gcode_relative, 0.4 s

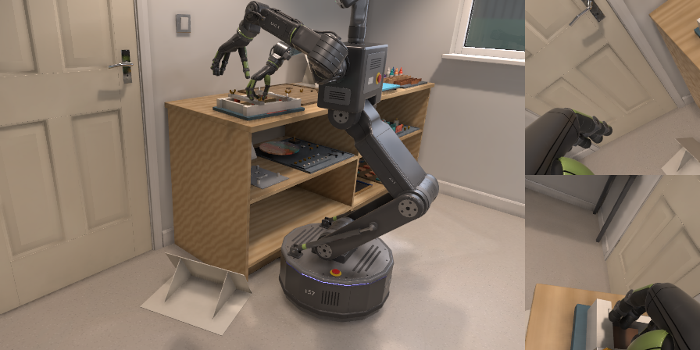R 387 95 914, -11 9 -99, 61 79 0, 35, tips 16 40 124, 21 89 125, 4 89 125, -12 55 121, -28 92 108. L 283 432 1057, 0 0 -100, -100 0 0, 96, tips 15 12 123, 21 -106 124, 4 -106 125, -13 -107 122, -28 -104 102. Base. Camera -586 1580 1254, 50 -78 -37, -83 -55 3

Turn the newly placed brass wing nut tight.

T1 G91 G1 X-1.4 Y-1.5 Z5.1 A0.1 B0.1 C5.0 S41.7
T1 M100 (thumb) -1.5 -11.3 2.2
T1 M100 (index) 0.1 1.2 0.1
T1 M100 (middle) 0.0 1.1 0.0
T1 M100 (ring) -0.3 9.6 1.6
T1 M100 (little) -0.2 0.0 0.1
